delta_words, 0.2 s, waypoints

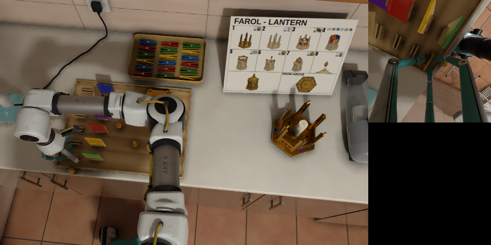R -407 1097 302, 0 100 0, -9 0 -100, 28, tips 0 -20 199, 18 10 199, -18 11 199. Base. Camera 2041, 0 93 36, 100 0 0

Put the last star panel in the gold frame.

R down 3 tipaway 0 close 1t500500500i500500500m500500500 B500500500
